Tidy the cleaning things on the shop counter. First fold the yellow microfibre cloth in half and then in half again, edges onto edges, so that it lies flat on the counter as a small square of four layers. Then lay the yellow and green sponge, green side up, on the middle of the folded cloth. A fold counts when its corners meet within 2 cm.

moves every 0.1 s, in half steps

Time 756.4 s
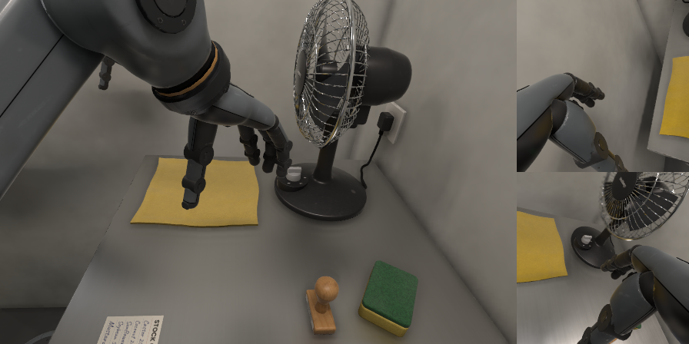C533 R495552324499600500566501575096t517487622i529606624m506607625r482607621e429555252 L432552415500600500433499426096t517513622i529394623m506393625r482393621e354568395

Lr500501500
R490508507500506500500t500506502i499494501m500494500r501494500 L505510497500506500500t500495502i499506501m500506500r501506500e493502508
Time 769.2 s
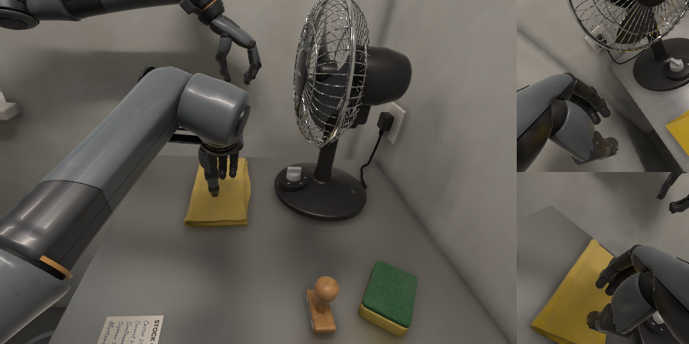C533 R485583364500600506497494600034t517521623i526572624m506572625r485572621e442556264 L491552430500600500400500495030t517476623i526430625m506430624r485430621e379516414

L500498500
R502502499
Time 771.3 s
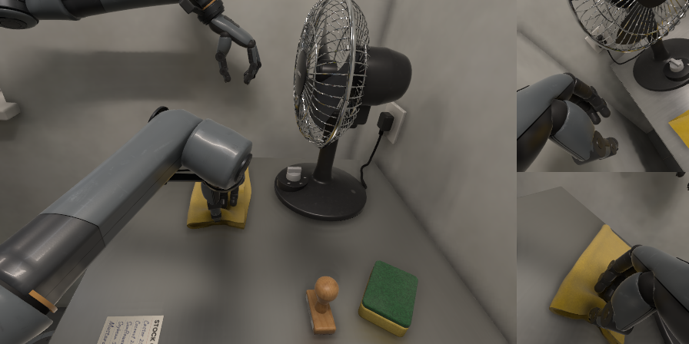C533 R486596360500600505496495600020t516527623i525565624m506562625r486565621e437558263 L491551430500600500400500495030t517476623i526430625m506430624r485430621e379516414

Rt500504500i500496500m500495500r500496500
Rt500504500i500496500m500495500r500496500
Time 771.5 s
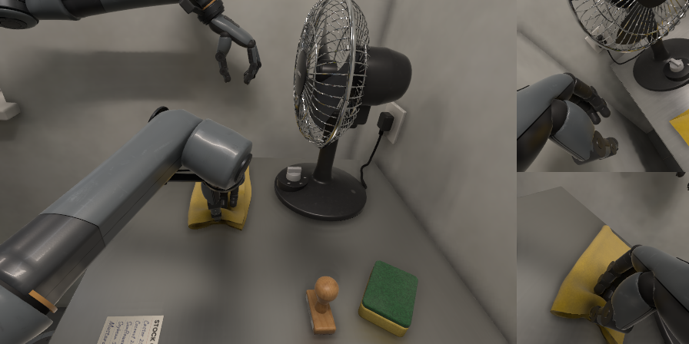C533 R486596360500600505496495600015t516529623i525562625m506559625r486562621e437558263 L491551430500600500400500495030t517476623i526430625m506430624r485430621e379516414

Rt500504500i500495500m500495500r500496500
Rt501505500i500495500m500494500r500496500
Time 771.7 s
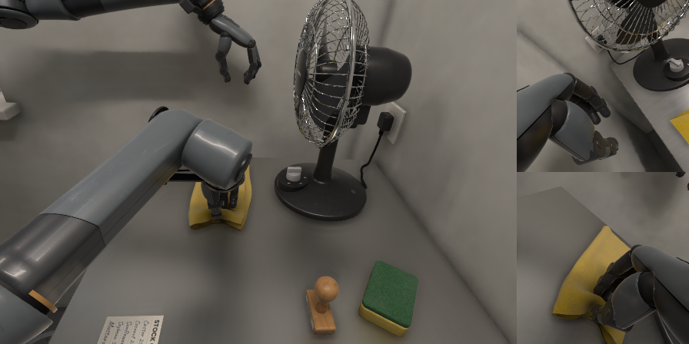C533 R486596360500600506496494600010t516531624i525559625m506557625r486559621e437558263 L491551430500600500400500495030t517476623i526430625m506430624r485430621e379516414

Rt501505500i500495500m500494500r500495500
Rt501506500i499494500m500493499r500495500
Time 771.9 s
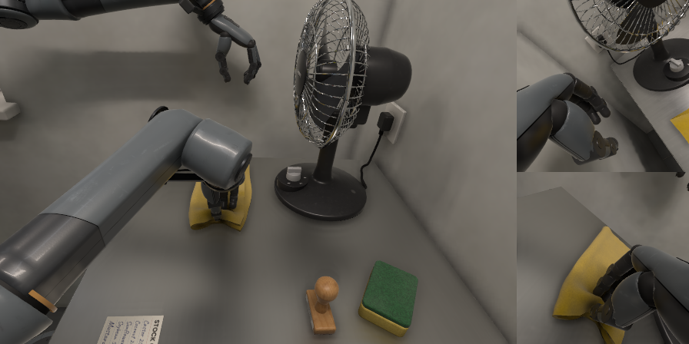C533 R486596360500600506496494600008t516531624i524557625m506555626r487556621e437558263 L491551430500600500400500495030t517476623i526430625m506430624r485430621e379516414

Rt500502500i499494500m500497499r500495500
Ri499493499r500495500
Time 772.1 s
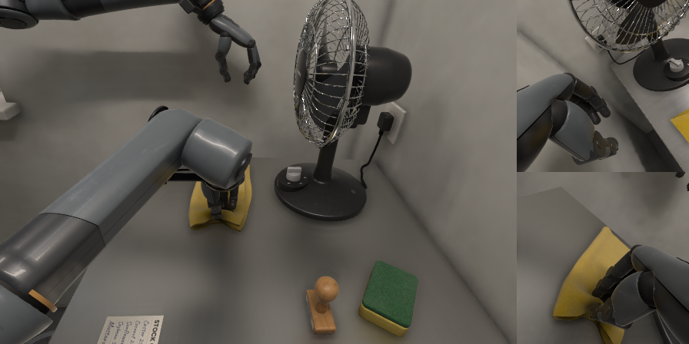C533 R486596360500600506496494600007t516530625i524554626m506554626r487553621e437558263 L491551431500600500400500495030t517476623i526430625m506430624r485430621e379516414

Rt500506499m500496499r501494500
Rt502520494i499490496m500492497
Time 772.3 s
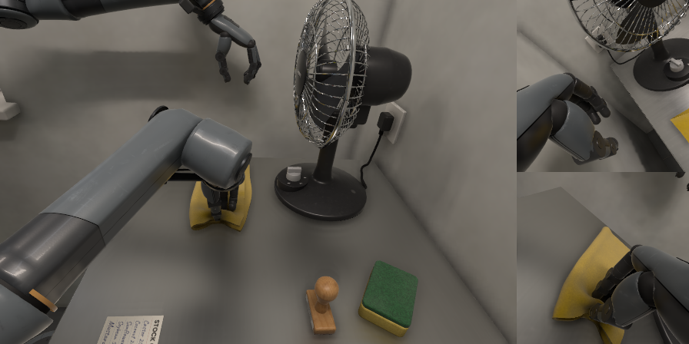C533 R486596360500600506496494600006t516530625i524553626m506554626r487549621e437558263 L491551431500600500400500495030t517476623i526430625m506430624r485430621e379516414

Rt504534486i499482491m500488494
Rt507545477i498476487m500484491
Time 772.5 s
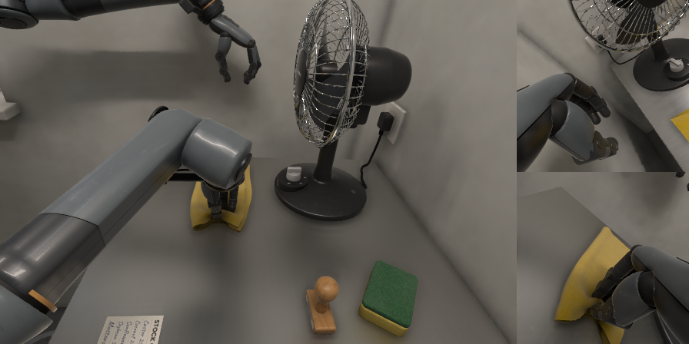C533 R486596360500600506496494600002t515533624i524550624m506553626r487548621e437558263 L491551430500600500400500495030t517476623i526430625m506430624r485430621e379516414

hold
R501492502t507542478e500504504
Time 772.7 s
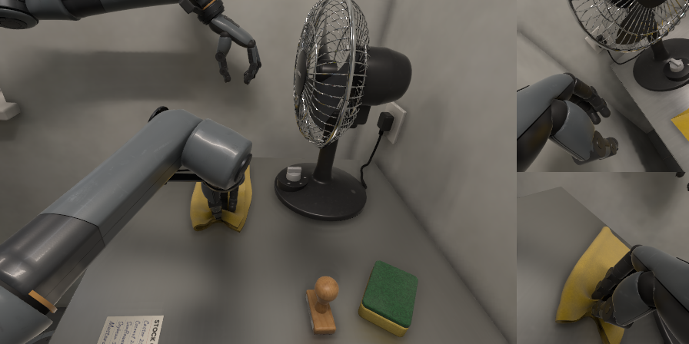C533 R486596360500600506496494600001t515535624i524550624m506553626r487548621e437558263 L491551430500600500400500495030t517476623i526430625m506430624r485430621e379516414

R499464507t507542478
R498444519i498477488
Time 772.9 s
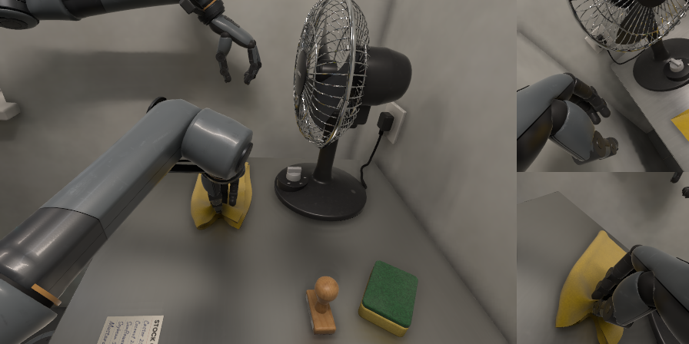C533 R486591361500600505496495600000t515536624i524551624m506554626r487548621e438558263 L491552430500600500400500495030t517476623i526430625m506430624r485430621e379516414

R499440528m500484491
R499452528
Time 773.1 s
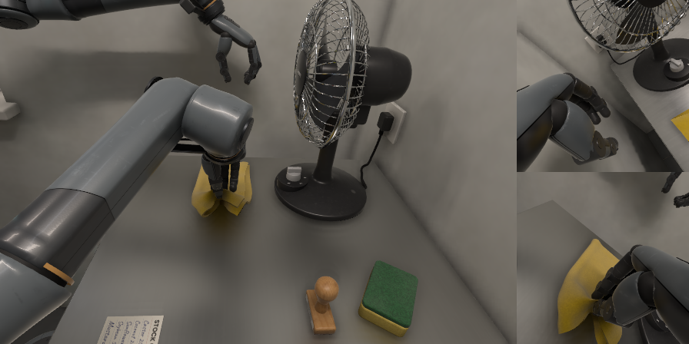C533 R486585365500600505496495600000t515536623i524551625m506554626r487548621e441557265 L491551430500600500400500495030t517476623i526430625m506430624r485430621e379516414

R498478514t508541478m500483491
hold
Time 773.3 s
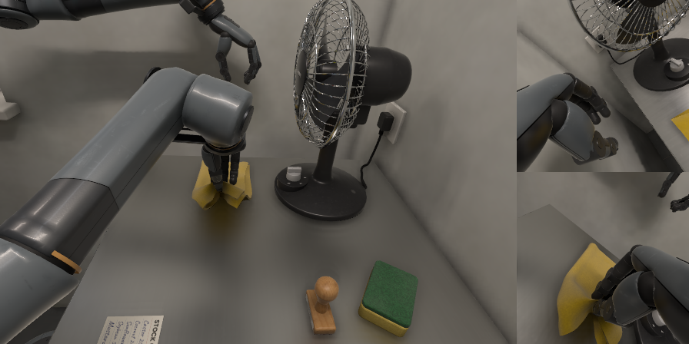C533 R486584366500600505496495600000t515536623i524551625m506554626r487548621e442556266 L491551431500600500400500495030t517476623i526430625m506430624r485430621e379516414

R500500500i498476488
hold
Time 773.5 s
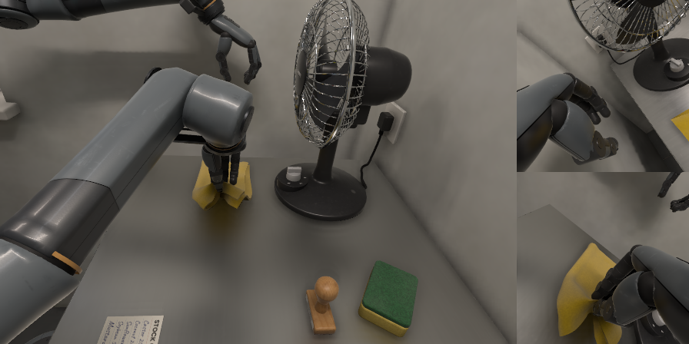C533 R486584366500600505496495600000t514536624i524550625m506554627r487548621e442556266 L491551430500600500400500495030t517476623i526430625m506430624r485430621e379516414

hold
hold
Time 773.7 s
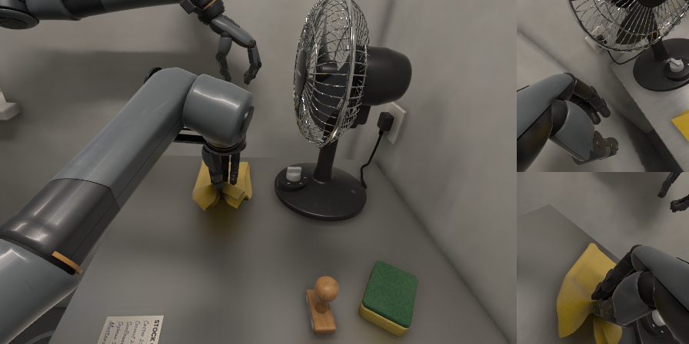C533 R486584366500600505496495600000t514536624i524550625m506554627r487548621e442556266 L491551431500600500400500495030t517476623i526430625m506430624r485430621e379516414

R498482535491500500500
R498468571482500500500
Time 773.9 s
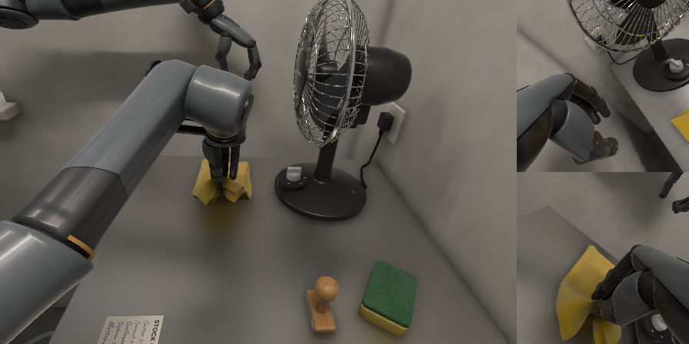C533 R486581371500600501496499600000t514536624i524550625m506554627r487548621e445556269 L491551430500600500400500495030t517476623i526430625m506430624r485430621e379516414

R499484595479502499500
R498514600479502499500t508542478
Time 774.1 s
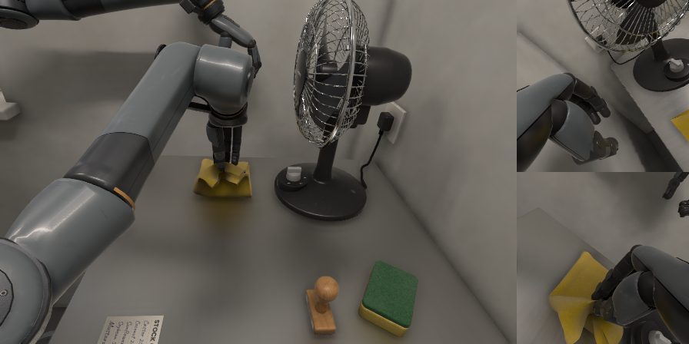C533 R486581381499600493497507600000t514536624i524549625m506554627r487548621e452553279 L491551431500600500400500494030t517476623i526430625m506430624r485430621e379516414

R497532589481502498500
R497538573483502498500m500482491
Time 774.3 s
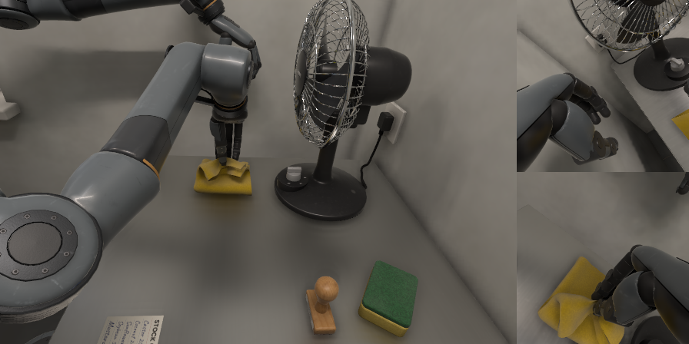C533 R486585390500599485498515599000t514536624i524550625m506554627r487548621e456553290 L491552431500600500400500494030t517476623i526430625m506430624r485430621e379516414

R498538553487500497500i498476488
R498532535492500497500
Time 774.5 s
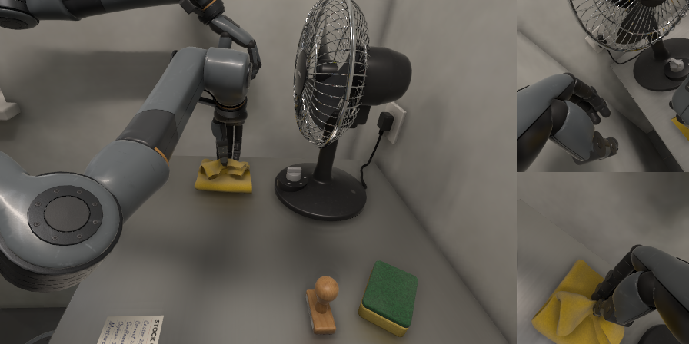C533 R486589395500598480498520598000t514536624i524548624m506553627r487548621e457552298 L491551431500600500400500495030t517476623i526430625m506430624r485430621e379516414

R498520519t509543477i498476487m500482490
R498506505500500500500m500482490
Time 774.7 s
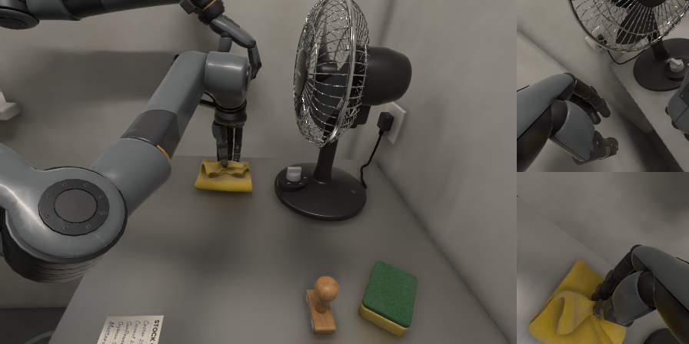C533 R486590397501598479498521598000t514535624i524548624m506553627r487548621e457553301 L491552431500600500400500495030t517476623i526430625m506430624r485430621e379516414

hold
hold
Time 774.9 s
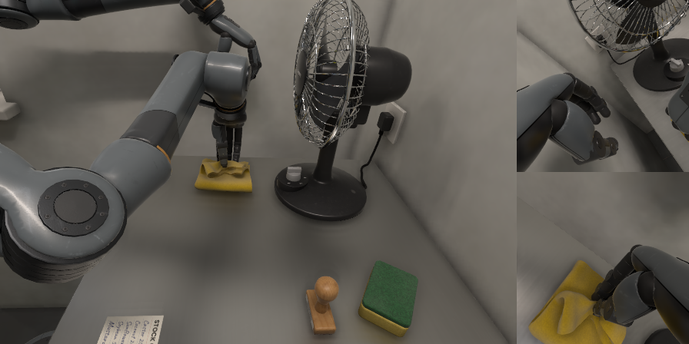C533 R485590396500598479498521598000t514536624i524549624m506553627r487548621e457553301 L491551430500600500400500495030t517476623i526430625m506430624r485430621e379516414

R500500500
hold
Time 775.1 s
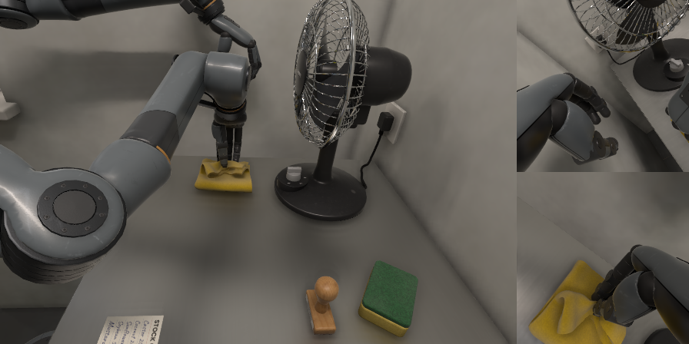C533 R485590396500598479498521598000t514536624i524549624m506553627r487548621e457553301 L491551430500600500400500495030t517476623i526430625m506430624r485430621e379516414

R500498504
R498494510
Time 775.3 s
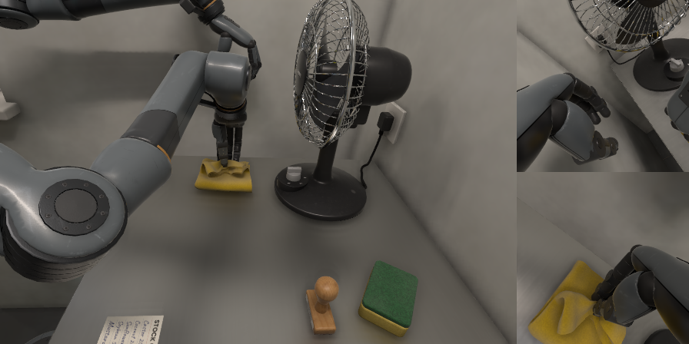C533 R486590397500598479498521598000t514536624i524549624m506553627r487548621e457553301 L491551431500600500400500495030t517476623i526430625m506430624r485430621e379516414

R499496512
R501502506
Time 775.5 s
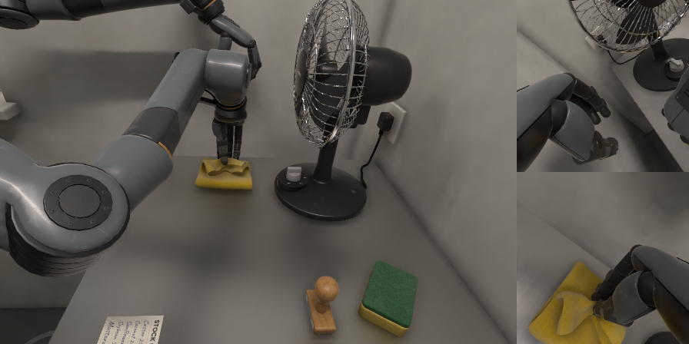C533 R486590398500598479498521598000t514536624i524549624m506553627r487548621e457552303 L491551431500600500400500495030t517476623i526430625m506430624r485430621e379516414

R500506500
hold
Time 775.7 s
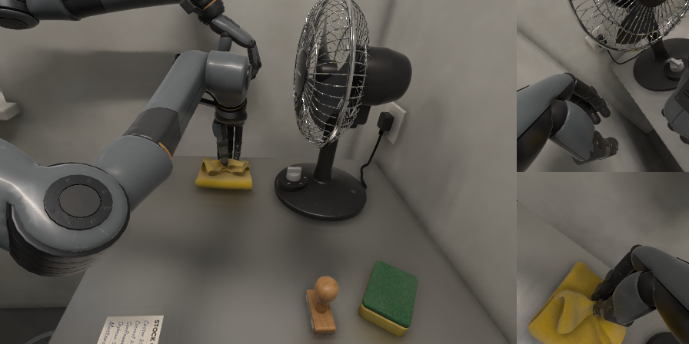C533 R486590398500598479498521598000t514536624i524549624m506553627r487548621e457553303 L491551431500600500400500495030t517476623i526430625m506430624r485430621e379516414

hold
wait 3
R498498501
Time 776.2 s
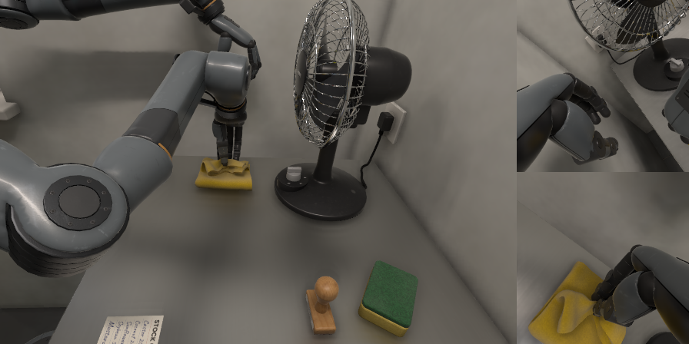C533 R485590398500598479498521598000t514536624i524549624m506553627r487548621e457553303 L491551431500600500400500495030t517476623i526430625m506430624r485430621e379516414

hold
hold
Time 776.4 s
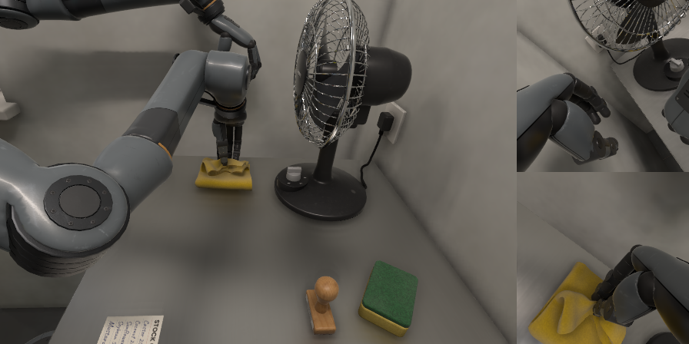C533 R485590398500598479498521598000t514536624i524549624m506553627r487548621e457553303 L491551431500600500400500495030t517476623i526430625m506430624r485430621e379516414

hold
Rt507537482i499482491m500487493r500505501
Rt504508499i501509502m500511500r498523504
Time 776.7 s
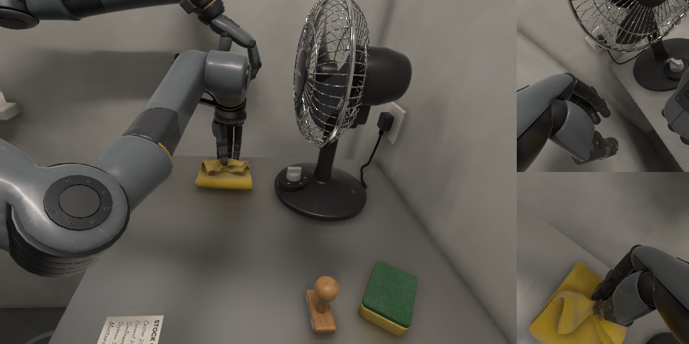C533 R485590398500598479498521598000t514536624i524549624m506553627r487549621e457553303 L491551431500600500400500495030t517476623i526430625m506430624r485430621e379516414

R498500501t503470502i503535503m500534500r496541503
Rt503458501i504545501m500543498r496540500
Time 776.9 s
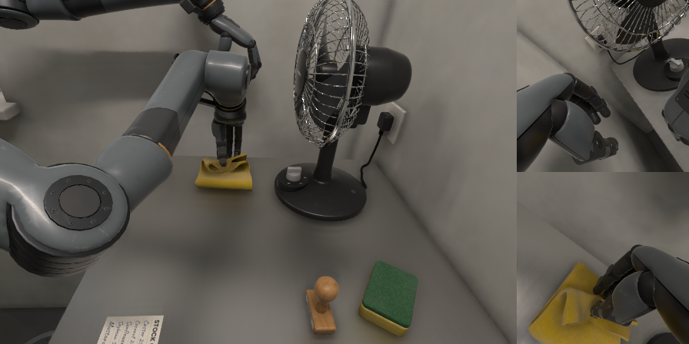C533 R485590398500598479498521598034t516523626i526571628m506576628r485579625e457553303 L491551431500600500400500495030t517476623i526430625m506430624r485430621e379516414

Rt501457498i503536498m500534497
Rt500478497i502521497r499512497
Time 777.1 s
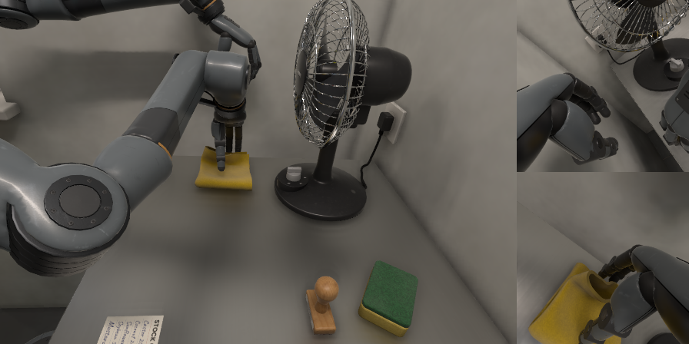C533 R485590399500598479498521598084t517496624i528595626m506598626r483595623e457553303 L491551431500600500400500495030t517476623i526430625m506430624r485430621e379516414

Rt500493498r499508497
Rt500499500i500503499
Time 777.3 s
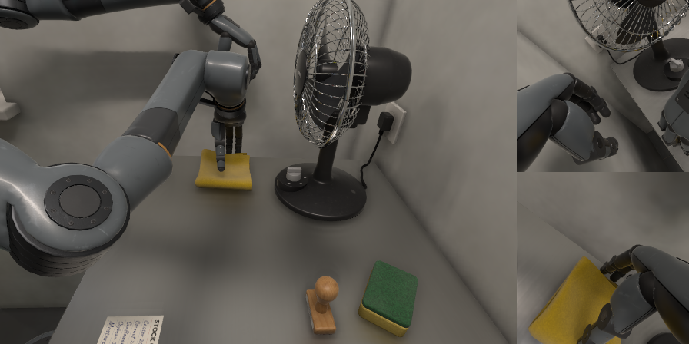C533 R485590399500598479498521598092t517493623i529601625m506601625r483599621e457553303 L491551431500600500400500495030t517476623i526430625m506430624r485430621e379516414

Rr500503499
R501500502
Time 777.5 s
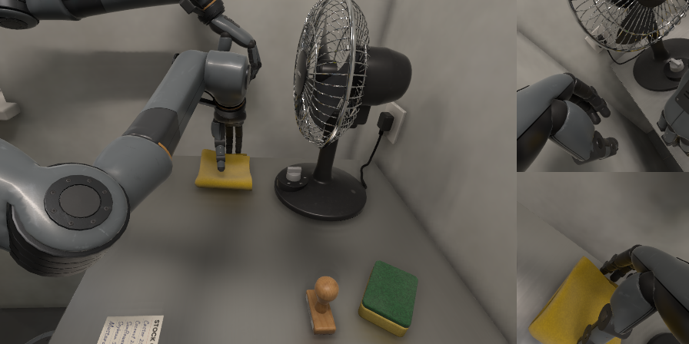C533 R485590399500598479498521598092t517492623i528600625m506601625r483601621e457553303 L491551431500600500400500495030t517476623i526430625m506430624r485430621e379516414

hold
R499500503503500501500
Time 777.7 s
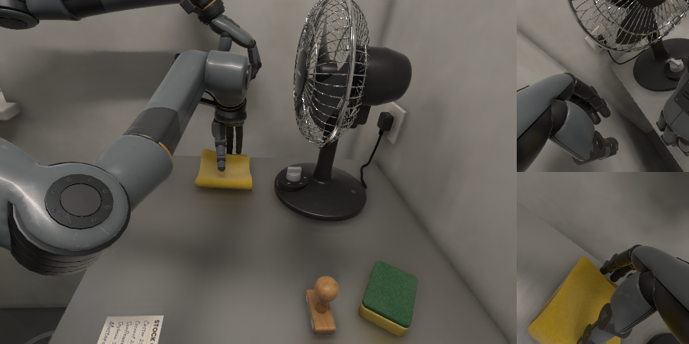C533 R485590399500598480498520598092t517492623i529601625m506601625r483601621e457553303 L491551431500600500400500495030t517476623i526430625m506430624r485430621e379516414

R498498510509500500500
R498496517520500499500
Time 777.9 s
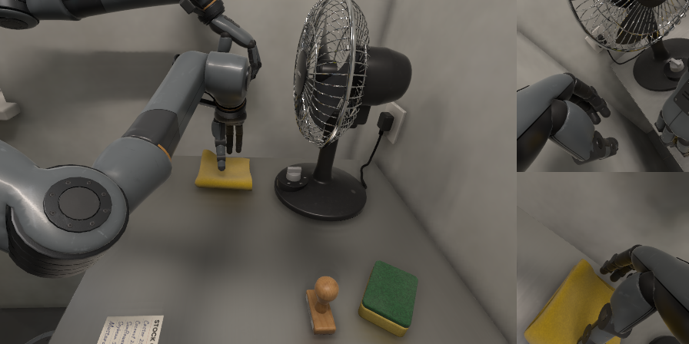C533 R485590401501599484498516599092t517492623i529601625m506601625r483601621e457553303 L491551431500600500400500495030t517476623i526430625m506430624r485430621e379516414

R498496523527500500500
R500496527530500502500
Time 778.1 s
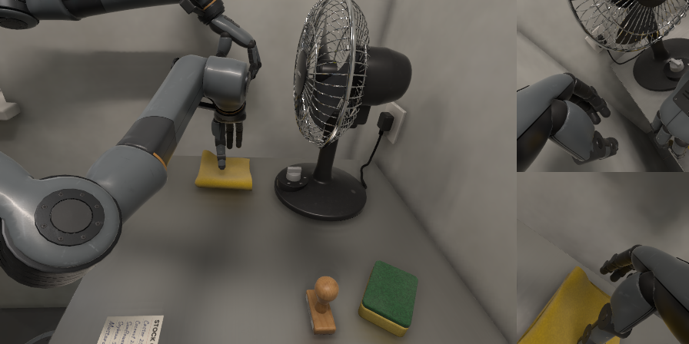C533 R485590404500600495498505600092t517492623i529601625m506601625r483601621e455555301 L491551431500600500400500495030t517476623i526430625m506430624r485430621e379516414

R500492527530500501500
R500484527527500500500
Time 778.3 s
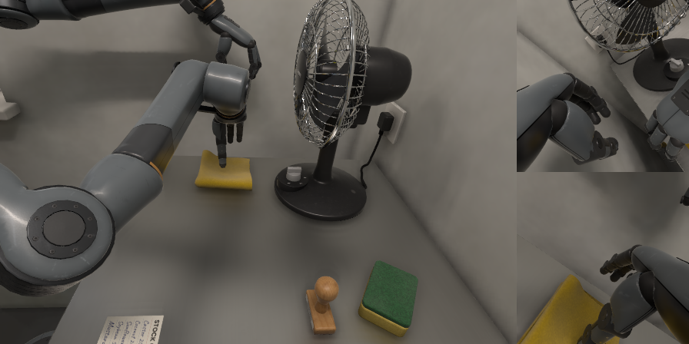C533 R485588407500600506498494600092t517492623i529601625m506601625r483601621e454557300 L491551430500600500400500495030t517476623i526430625m506430624r485430621e379516414

R503472505519500502500
R508460467
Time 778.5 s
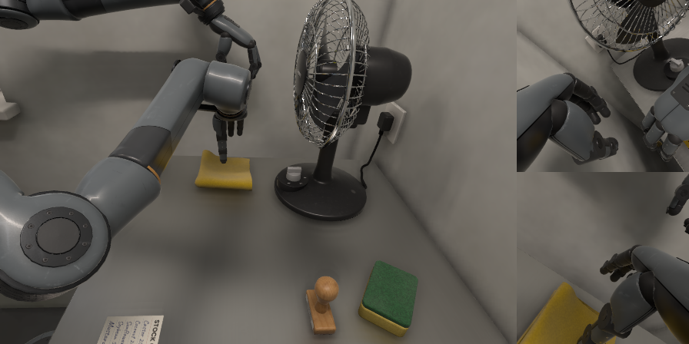C533 R486585407499599512498488599092t517492623i529601625m506601625r483601621e453558299 L491552431500600500400500495030t517476623i526430625m506430624r485430621e379516414

R514460439503508501500
R515470429501522502500
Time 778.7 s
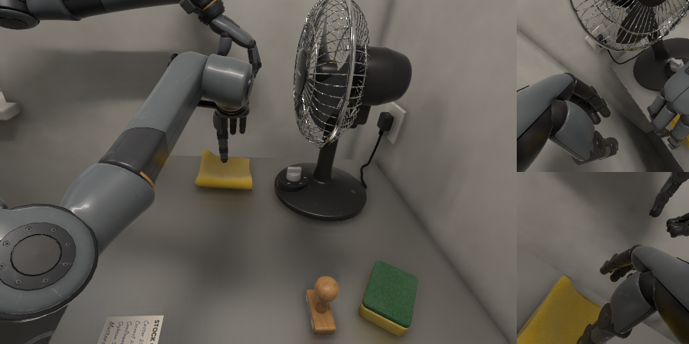C533 R487581402500599513500487599092t517492623i529601625m506601625r483601621e453557293 L491552431500600500400500495030t517476623i526430625m506430624r485430621e379516414

R517480428502532504500e476512440
R517486433503536505500
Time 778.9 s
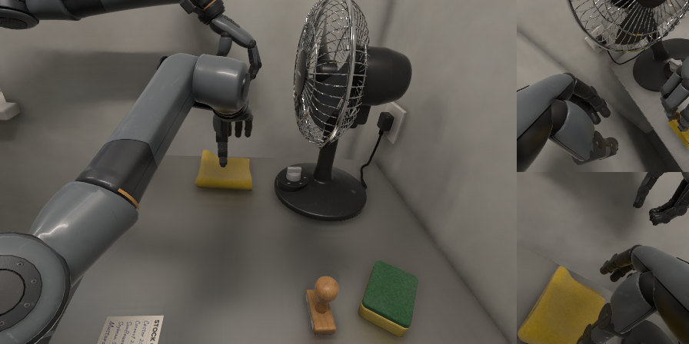C533 R489579391500599514516486598092t517492623i529601625m506601625r483601621e450558286 L491551430500600500400500495030t517476623i526430625m506430624r485430621e379516414

R518492434503536505500
R520492434502536504500
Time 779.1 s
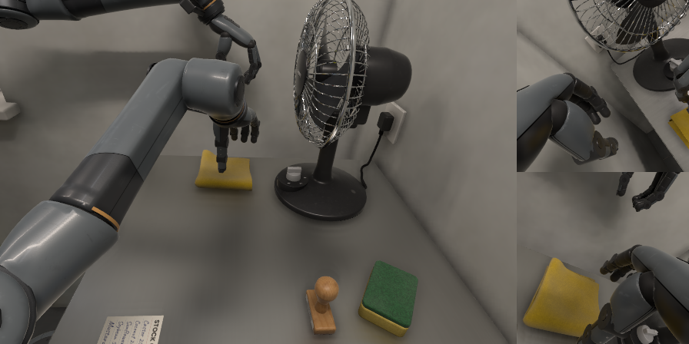C533 R491578384500599515530485594092t517492623i529601625m506601625r483601621e447560280 L491551431500600500400500495030t517476623i526430625m506430624r485430621e379516414

R520492434500534504500
R520494434501534506500
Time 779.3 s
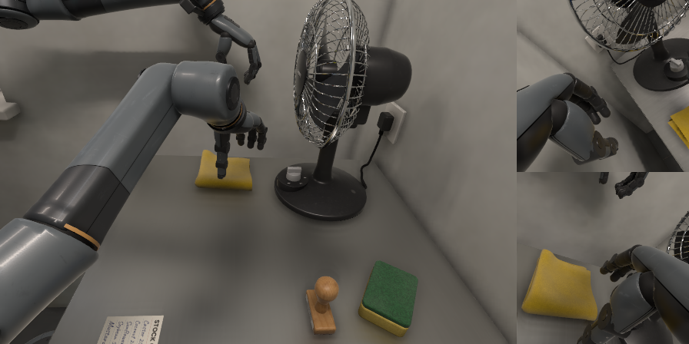C533 R494577377501599516542486589092t517492623i529601625m506601625r483601621e443561274 L491551431500600500400500495030t517476623i526430625m506430624r485430621e379516414

R521496435503536505500
R522496437502536504500
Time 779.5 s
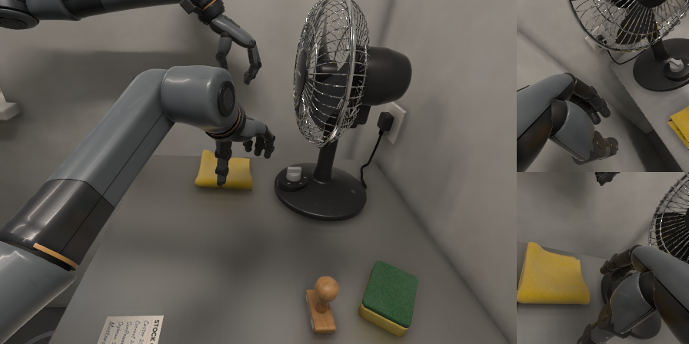C533 R496576370501599517555485582092t517492623i529601625m506601625r483601621e439562270 L491551430500600500400500495030t517476623i526430625m506430624r485430621e379516414

R523496436502536504500
R525498435502536504500
